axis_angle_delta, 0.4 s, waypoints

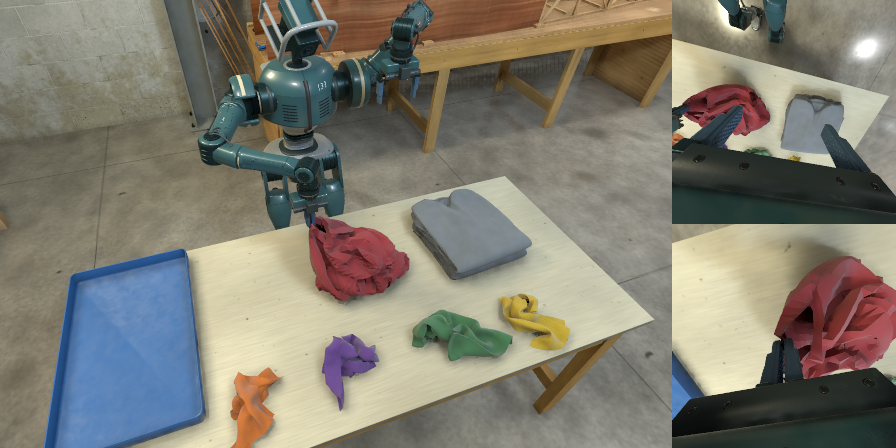R 518 -116 1025, 0 0 -100, 0 100 0, 4. L 336 247 1311, 0 0 -100, 0 100 0, 110. Base. Camera 1432 -355 1938, -67 24 -70, 34 94 0

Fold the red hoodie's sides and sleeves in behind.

right position: 0.0 0.0 3.0; gripper: 0.0
left position: 0.0 0.0 3.0
base: 0.0 0.0 0.0
